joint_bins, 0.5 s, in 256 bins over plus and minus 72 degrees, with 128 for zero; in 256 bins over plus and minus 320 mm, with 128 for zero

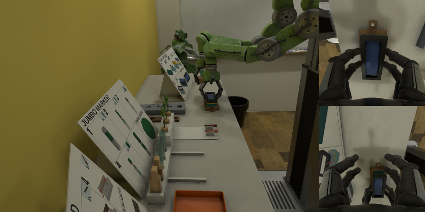R joints 7 -16 40 81 130 133 -56, 438 -243 99, 0 0 -100, -100 0 0, 59, tips 18 -38 146, 18 38 147, -18 38 147, -18 -38 146. L joints -41 -4 46 50 143 113 3, 411 -87 61, 0 0 -100, 100 -1 0, 50, tips 18 36 146, 18 -31 146, -18 -31 147, -18 35 146. Torso joints 820. Base. Camera 525 1158 526, 13 -92 -38, -99 -11 -8

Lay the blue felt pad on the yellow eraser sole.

127 128 128 128 128 128 129 120 128 128 128 128 128 128 128 128 128 128 128 128 128 128 128 128 128 128 128 72 128 128 128 128 128 128 128 128 128 128 128 128 128 128 128 128
